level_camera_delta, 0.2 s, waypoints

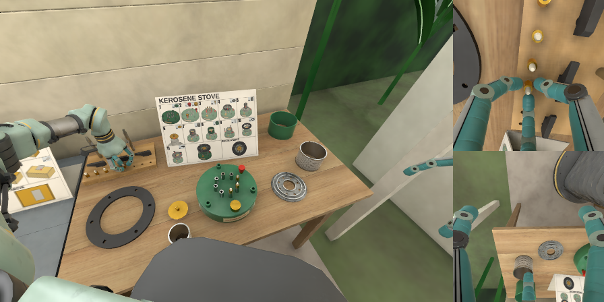R 462 342 187, 0 100 0, -98 0 21, 142, tips 0 -82 147, 71 41 147, -71 41 147. L -436 590 489, 0 100 -1, -85 0 53, 19, tips 0 17 147, 15 -9 147, -16 -9 147. Base. Camera 640, 0 72 69, 100 0 0

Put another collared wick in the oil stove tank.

R500500500i500500500 L500503500501500500492t500495500i496503500m504502500 B500500500
